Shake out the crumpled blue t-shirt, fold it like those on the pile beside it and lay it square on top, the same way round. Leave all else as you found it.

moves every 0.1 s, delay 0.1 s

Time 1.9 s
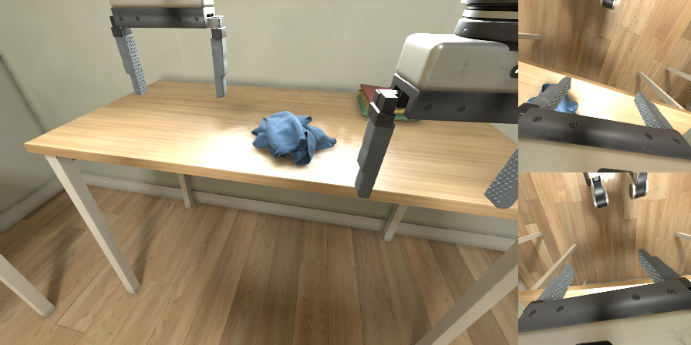C535 R539537294500600500401500512110e604494265 L470527339500600500401500511110e420484289 E506536

hold
R500499500 L500499500
R500495500e500495500 L500495500e500495500
R500490500e500490500 L500490500e500489500
R500486500e500485500 L500485500e500485500
R500482500e500482500 L500482500e500482500
R500477500e500479500 L500478500e500480500
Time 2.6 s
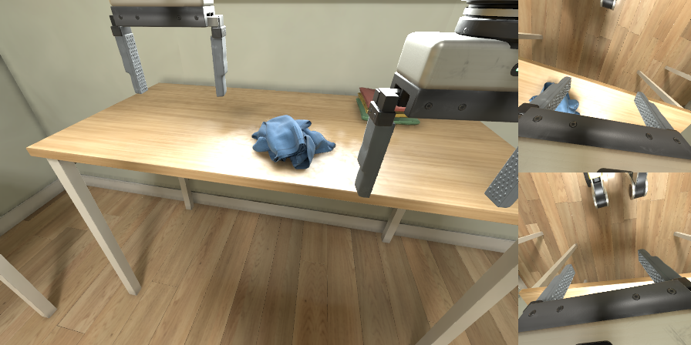C535 R539537294500600500401500512110e604493265 L470526339500600500401500511110e420483289 E506536

R500474500e499478500 L500474500e501478500
R500475500e499478500 L500475500e501478500
R500479500e500479500 L500478500e500479500
R500481500e500479500 L500480500e500479500
R500480500e500479500 L500480500e500479500
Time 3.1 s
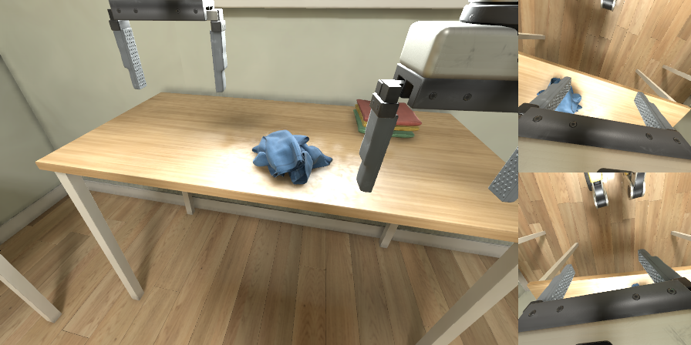C535 R539535294500600500401500511110e603492265 L470525339500600500401500512110e420482289 E506536

R500479500e500479500 L500480500e500479500
R500479500e500479500 L500479500e500479500
R500478500e500479500 L500478500e500479500
R500480500e500479500 L500480500e500479500
R500480500e500479500 L500480500e500479500
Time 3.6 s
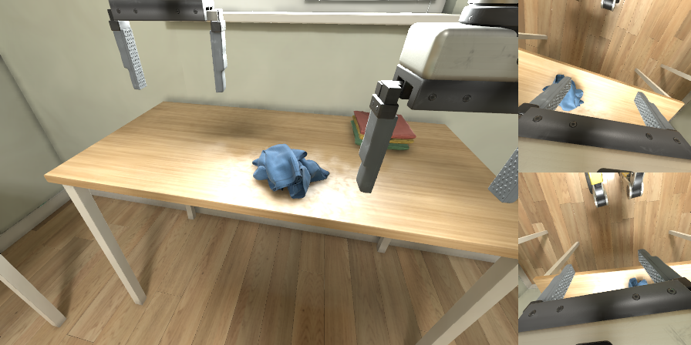C535 R539535294500600500401500512110e603492265 L470525339500600500401500511110e420482289 E506536

R500479500e500479500 L500479500e500479500
R500478500e500479500 L500478500e500479500
R500479500e500479500 L500479500e500479500
R500480500e500480500 L500480500e500479500
R500481500e500480500 L500481500e500480500
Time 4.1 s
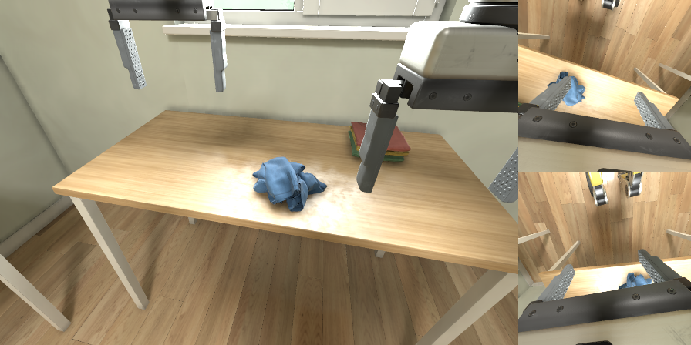C535 R539535294500600500401500512110e603492265 L470525339500600500401500511110e420482289 E506536

R500480500e500480500 L500480500e500480500
R500480500e500480500 L500480500e500480500
R500481500e500480500 L500481500e500480500
R500481500e500480500 L500480500e500480500
R500480500e500480500 L500480500e500480500
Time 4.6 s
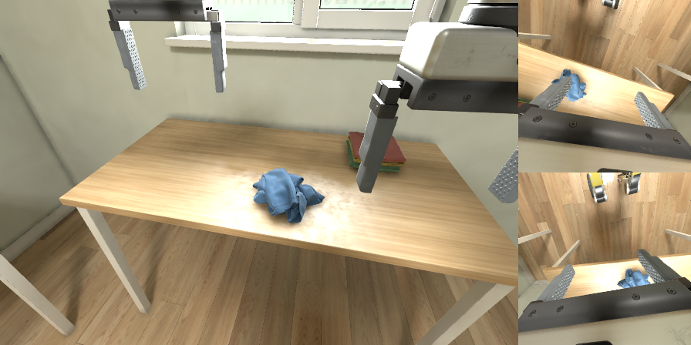C535 R539535294500600500401500512110e603492265 L470525339500600500401500512110e420482289 E506536

R500482500e501481500 L500483500e499481501
R500487500e501483501 L500487500e498482501
R500493500e501489501 L500492500e499489500
R500497500
hold
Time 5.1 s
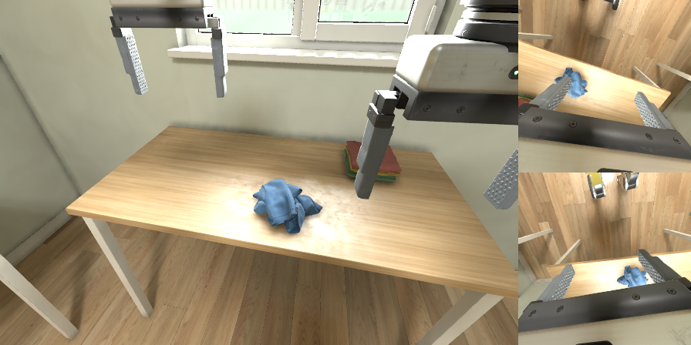C535 R539537294500600500401500512110e604494265 L470527339500600500401500511110e420484289 E506536

hold
R500499500
hold
B501500501
B509500509
B523500523
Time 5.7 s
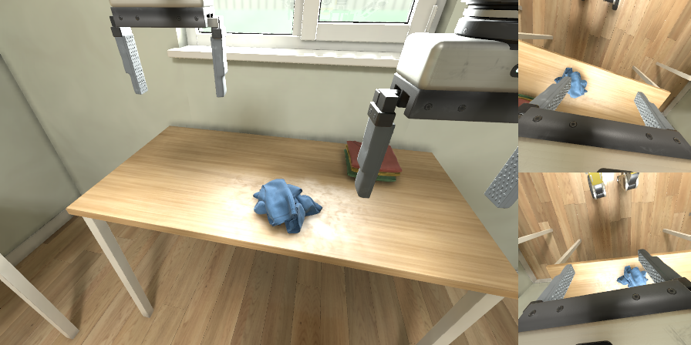C535 R539537294500600500401500512110e604494265 L470526339500600500401500511110e420484289 E506536

L499501503 B538501538
B549502548
R499501503 B554503553
L499500500 B552503551
B544502544
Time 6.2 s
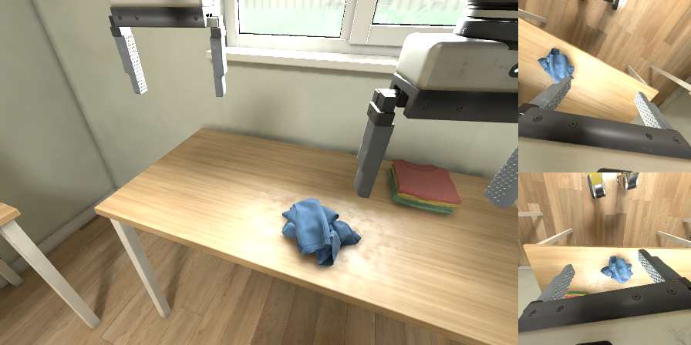C536 R539537294500600500401500512110e603494265 L470527339500600500401500511110e420484288 E506536

B531501531
B515500515
R501498496 L501498497 B506500497
B510500480
B521499463
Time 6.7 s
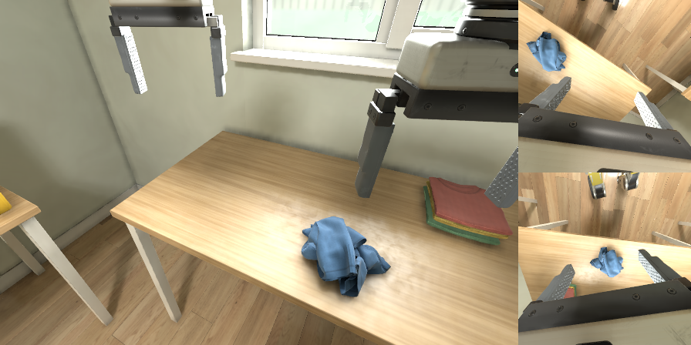C535 R539537294500600500401500512110e604494266 L470526339500600501401500512110e420484290 E506536

R501502504 L502502504 B532499449
L503502504 B540498440
B543498435
B542497435
B538498440
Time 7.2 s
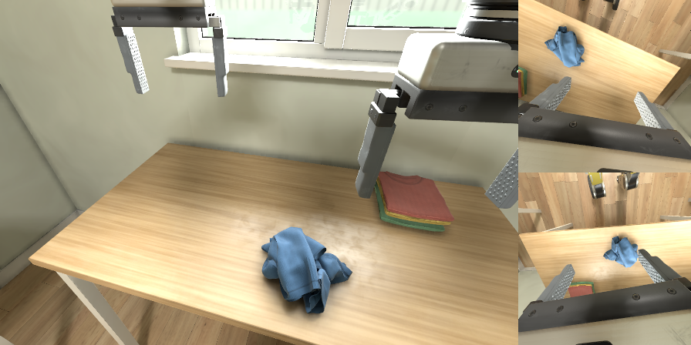C535 R539537294500600500401500512110e602494265 L471527339500600500401500512110e418484285 E506536

B532498450
B523499464
L499499498 B512500481
L498499498
hold
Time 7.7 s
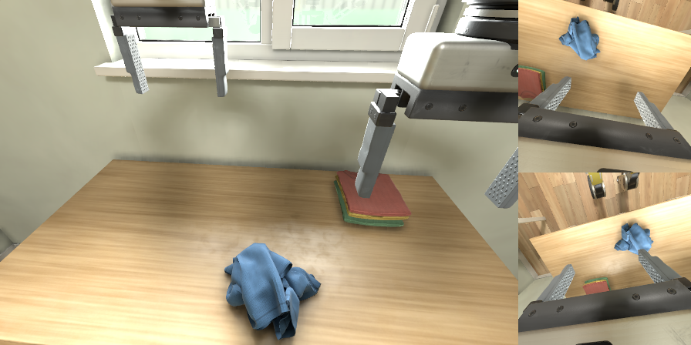C535 R539537294500600500401500512110e604494265 L470527339500600500401500511110e420484289 E506536

hold
R500500501
hold
hold
hold
E493508
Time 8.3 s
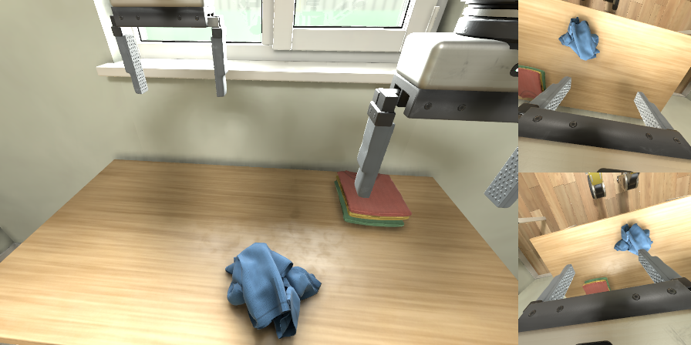C535 R539537294500600500401500512110e604494265 L470527339500600500401500511110e420484289 E506536

E475527
E456547
E451553
E464539
hold
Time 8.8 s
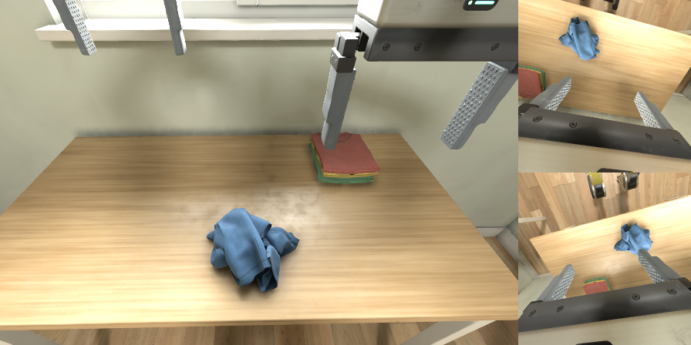C546 R527533302500600500400500495110e596490284 L452523335500600500400500495110e411480277 E497546

hold
hold
hold
hold
hold
R498508502 L499507497
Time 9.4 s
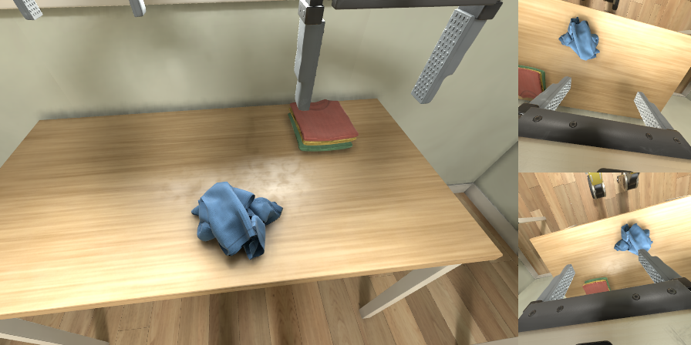C548 R524532304500600500400500490110e594490289 L448522333500600500400500490110e409479274 E494549

R495518506 L498516493
R491529509 L496525490
R489536511 L494531488
R489539512e491511513 L494533487e484508493
R488539512e490511513 L495533486e485507493
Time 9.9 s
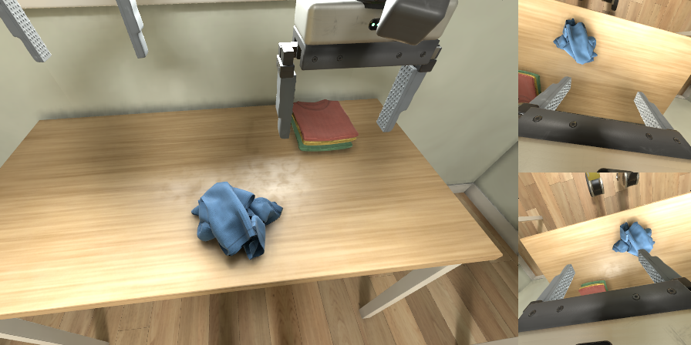C549 R519548309500600500400500490110e590495295 L446536328500600500400500490110e401483271 E494549

R489538512e489513514 L495533486e485509494
R489538512e488514514 L495534486e486510496
R488539512 L495534486e487510496
R488539512 L495533486
R489539512 L495533486e485518499
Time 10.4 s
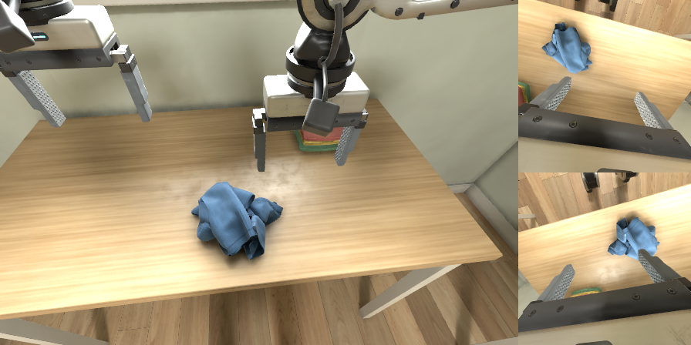C548 R513570315500600500400500490110e583503303 L443555320500600500400500490110e394489268 E494549

R489538512 L495533486e485521500
R488538512 L495533487e486520499
R489537511 L495532487e487522500
R491530509 L496526489e489518499
R494521507 L497519492
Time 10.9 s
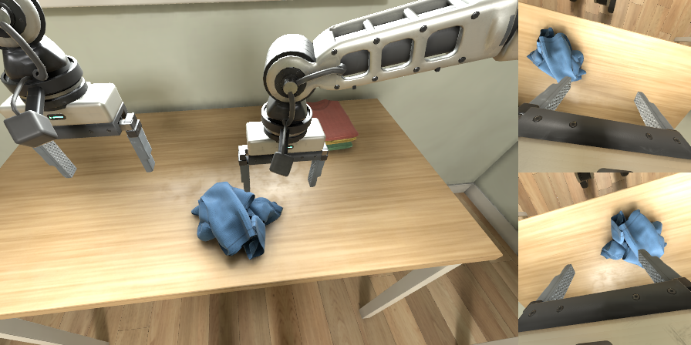C549 R507590321500600500400500490110e575513309 L440572313500600500400500490110e386500268 E494549

R497511504 L498510496
hold
R500500500
hold
R500501499500500500492
R499504498503500500500
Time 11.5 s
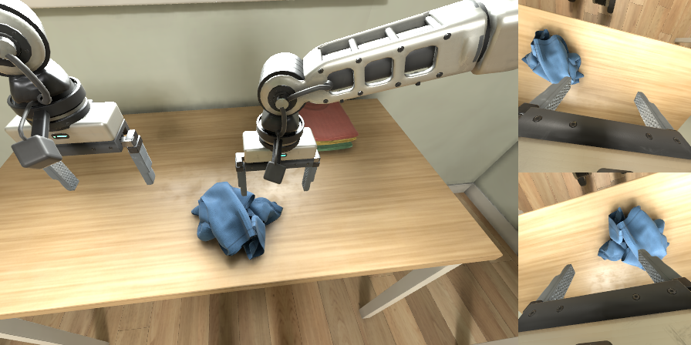C548 R506593323500600500400500490110e574515310 L440575312500600500400500490110e386501268 E494549

R497508496506500501477
R494513494510500501500
R493517492512500501483
R492518492513499501500
R493518492514500501484
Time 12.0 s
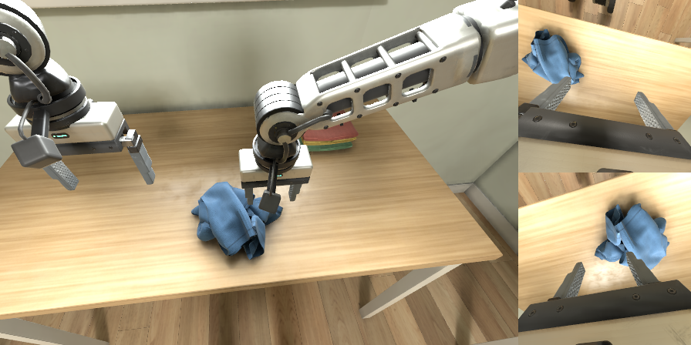C548 R504600320499599516400500490069e569516312 L440575312500600500400500490110e386501268 E494549

R492518491514500502500
R492518491513500502483
R492518492513500502500
R493517493513500501492
R494513493511500501500
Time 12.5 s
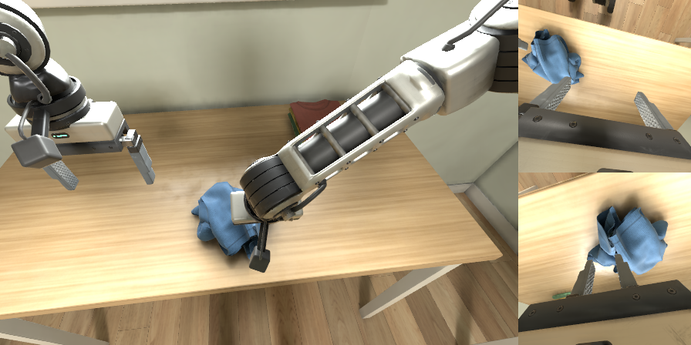C548 R499610315496591541401500490027e558523314 L440575312500600500400500490110e386501268 E494549

R495509495508500501500
R498505497504500501500
hold
hold
hold
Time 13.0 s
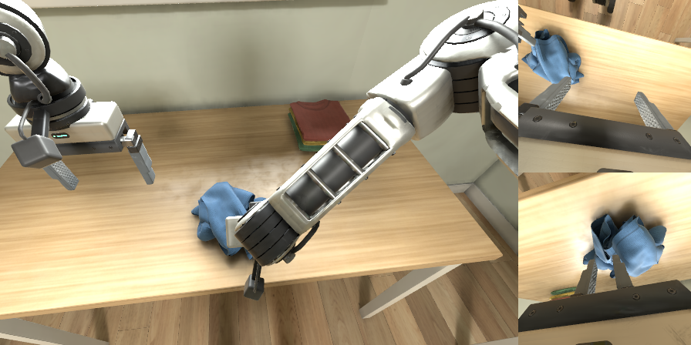C548 R498613313495587550401500490027e555527314 L440575312500600500400500490110e386501268 E494549

R500503502
R499506504
R499510506e496503500
R498513508
R498514508
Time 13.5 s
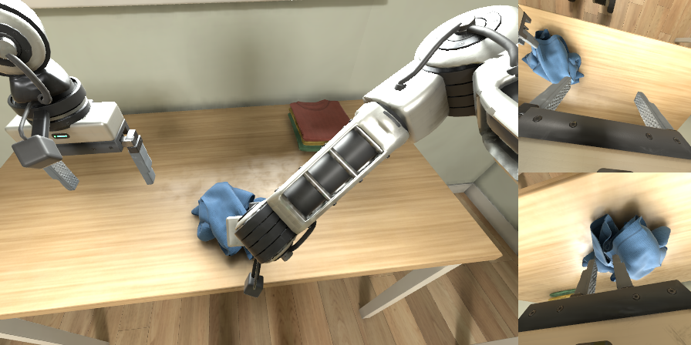C548 R497618316495587550401500490027e553529314 L440575312500600500400500490110e386501268 E494549

R499514507500500499500
R499511506
R499507505
hold
R500501501
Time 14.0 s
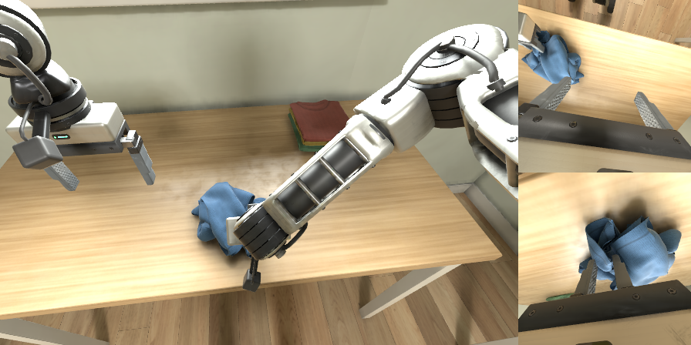C548 R497623318495587550401501490027e552532314 L440575312500600500400500490110e386501268 E494549

hold
hold
R500500500500500500490
R500500500500500500490
R500500500500500500490
R500500500500500500491
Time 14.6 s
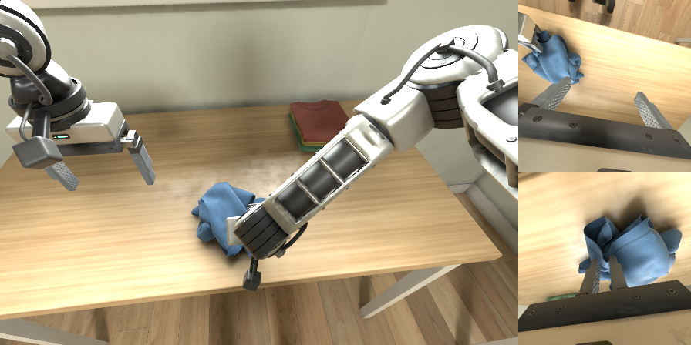C548 R497623318495587550401501490011e552532314 L440575312500600500400500490110e386501268 E494549

R500500500500500500494
hold
hold
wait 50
R503492501500501501500
R506484503500503502500
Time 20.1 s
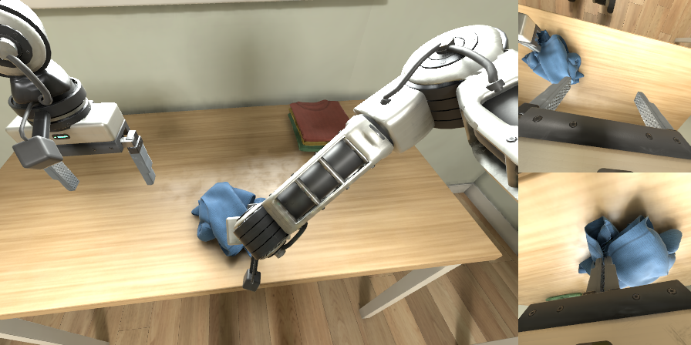C548 R497623318495587550400500490003e552532314 L440575312500600500400500490110e386501268 E494549

R509475504500505503500
R511468505500506504500
R512465506500507504500
R511465506500508504500
R509465506499509505500
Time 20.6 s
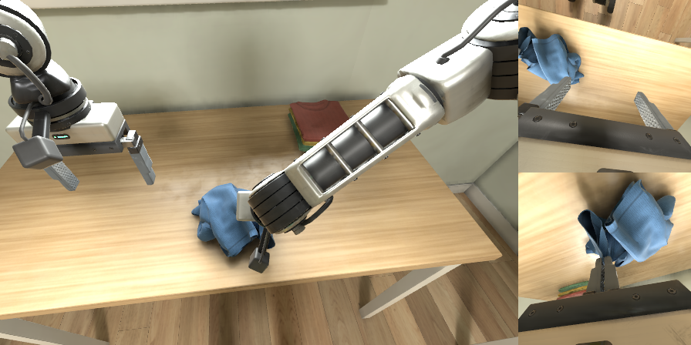C548 R502607321495586550400494501003e562522314 L440575312500600500400500490110e386501268 E494549

R508464507499511507500
R508464507500512507500
R508464507500513507500
R507464507499513507500e518482490
R507464507499513507500e516481489
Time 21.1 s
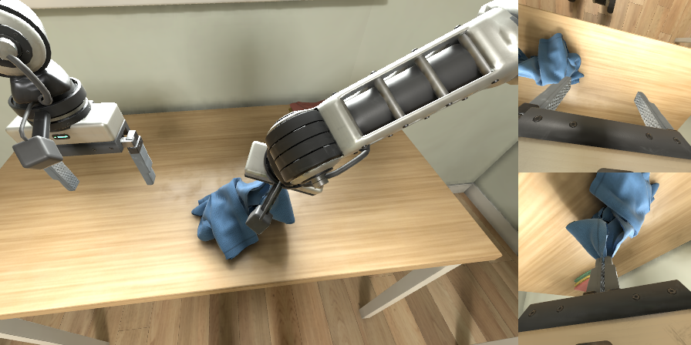C548 R507584325495586550405480525003e576510308 L440575312500600500400500490110e386501268 E494549

R506464507499513507500e515483489
R505464508499513508500e514485489
R505464508499513508500
R504464507500513507500
R502471506500511505500
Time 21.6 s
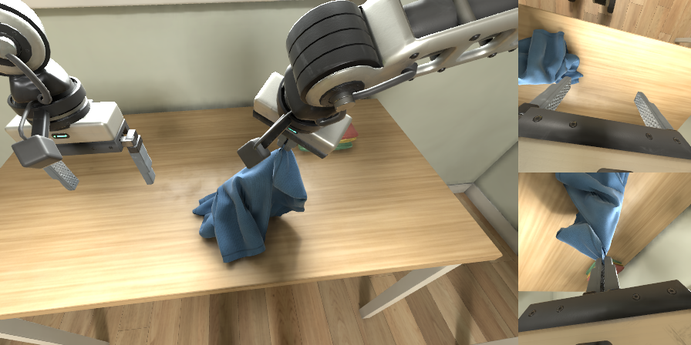C548 R510566329494586550417468546003e583503303 L440575312500600500400500490110e386501268 E494549

R501480505499507504500
R501490503500503502500
R501496501
hold
R500500500500500500500
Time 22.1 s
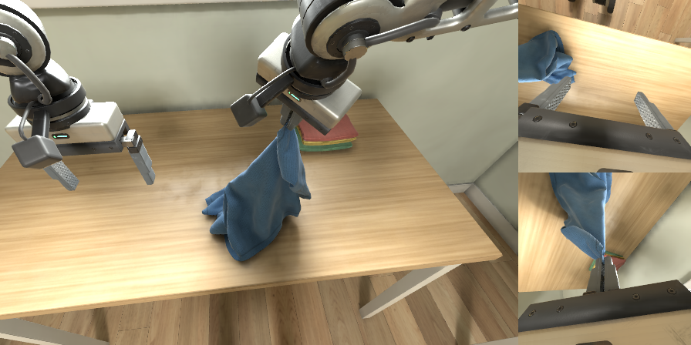C548 R511558330495586550423464553003e585500301 L440575312500600500400500490110e386501268 E494549

hold
hold
hold
hold
hold
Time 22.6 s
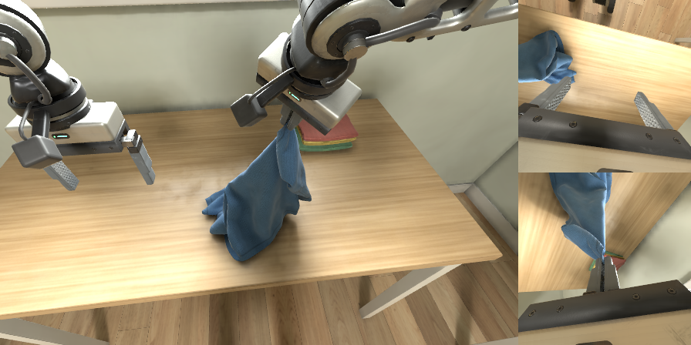C548 R511559330495586550423464553003e585500301 L440575312500600500400500490110e386501268 E494549

hold
R499492501500502501500
R499482501501505503500
R499471502501507505500
R500464503501509506500
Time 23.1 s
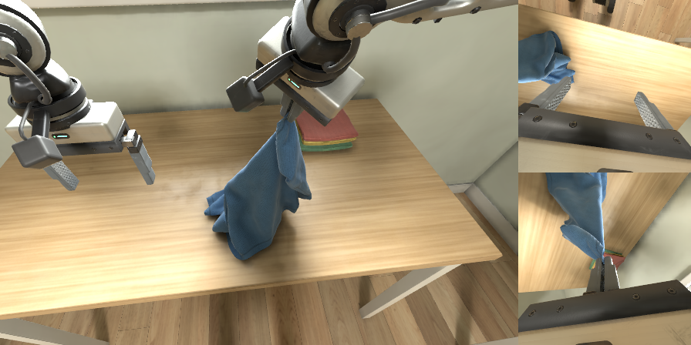C548 R510551331494586551428461558003e585497299 L440575312500600500400500490110e386501268 E494549

R500461503502509507500e502484489
R499461502502509507500
R499461503502509507500
R499461503502509507500
R500461503502510506500
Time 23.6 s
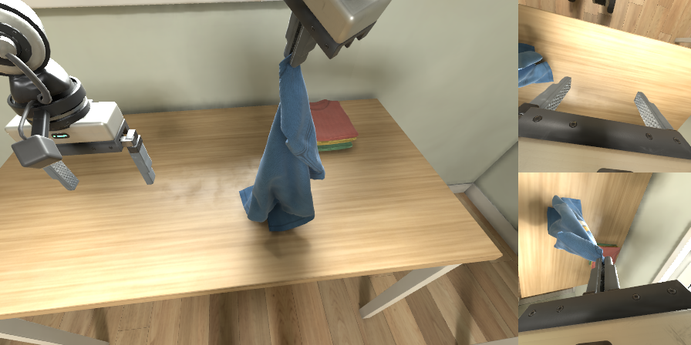C548 R510529332492583555445450567003e586489294 L440575312500600500400500490110e386501268 E494549

R500461503501510506500
R499461503501509507500
R500461503502509507500e495485490
R500461503502509507500
R499461503502509507500
